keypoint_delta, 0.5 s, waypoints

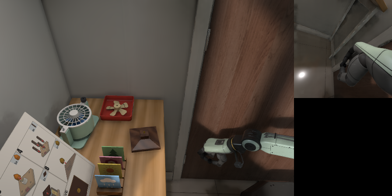R 298 911 592, 0 100 1, -84 0 54, 8, tips 22 37 128, 24 74 130, 8 54 78, -13 51 69. Base. Camera 1426, 0 65 76, 100 0 0

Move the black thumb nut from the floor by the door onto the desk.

R474335397469479615477471592t500502499i501496498m500500500r500500500 B500500500
